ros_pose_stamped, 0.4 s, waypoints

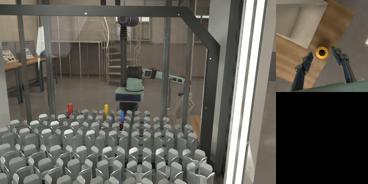R 489 325 62, -5 -5 -100, -71 71 -1, 70. Base. Camera 214 -1937 779, -8 97 -23, 100 8 2
pose: {position: {x: 0.4886, y: 0.3249, z: 0.0624}, orientation: {x: 0.384, y: -0.923, z: 0.016, w: 0.032}}
gripper: {position: 0.0696}
base: {forward: 0.0000, left: 0.0000, turn_left: 0.000}

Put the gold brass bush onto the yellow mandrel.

pose: {position: {x: 0.4880, y: 0.3242, z: 0.0544}, orientation: {x: 0.383, y: -0.923, z: 0.015, w: 0.030}}
base: {forward: 0.0000, left: 0.0001, turn_left: 0.000}
